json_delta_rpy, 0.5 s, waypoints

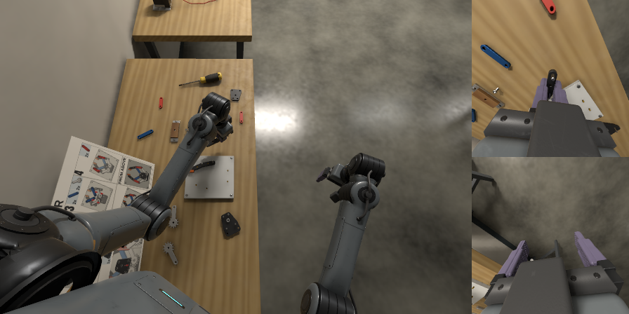R 536 -177 69, 0 0 -100, 0 -100 0, 94. L 487 271 68, 1 0 -100, -29 -96 0, 15. Base. Camera 206 29 835, 29 18 -94, 53 -85 0

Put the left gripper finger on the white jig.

{"right": {"position": {"x": 0.2, "y": -0.1, "z": 0.1}, "rotation": {"roll": -0.1, "pitch": -0.1, "yaw": 0.0}}, "left": {"position": {"x": -133.0, "y": -37.2, "z": -1.8}, "rotation": {"roll": -0.2, "pitch": 0.6, "yaw": -38.7}, "grip": 0.08}}
